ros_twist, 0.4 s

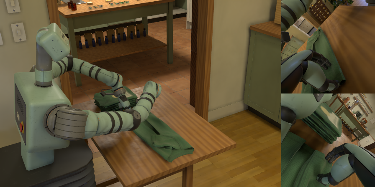R 583 146 15, 0 2 -100, 23 97 2, 40, tips 12 13 104, 18 65 105, 3 66 105. L 468 149 19, 1 -2 -100, -19 98 -2, 40, tips 13 -13 104, 18 -65 105, 3 -66 105. Base. Camera -127 -1206 903, 40 79 -45, 88 -47 -5

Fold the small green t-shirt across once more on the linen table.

right_twist: {linear: {x: -0.001, y: -0.002, z: -0.001}, angular: {x: 0.00, y: 0.00, z: 0.00}}
right_gripper: {position: 0.041}
right_thumb: {thumb_x: 0.000, thumb_y: 0.000, thumb_z: 0.000}
right_index: {index_x: 0.000, index_y: 0.000, index_z: 0.000}
right_middle: {middle_x: 0.000, middle_y: 0.000, middle_z: 0.000}
left_twist: {linear: {x: 0.000, y: -0.001, z: -0.003}, angular: {x: 0.00, y: 0.00, z: 0.00}}
left_gripper: {position: 0.040}
left_thumb: {thumb_x: 0.000, thumb_y: 0.000, thumb_z: 0.000}
left_index: {index_x: 0.000, index_y: 0.000, index_z: 0.000}
left_middle: {middle_x: 0.000, middle_y: 0.000, middle_z: 0.000}
cmd_vel: {linear: {x: 0.000, y: 0.000}, angular: {z: 0.000}}
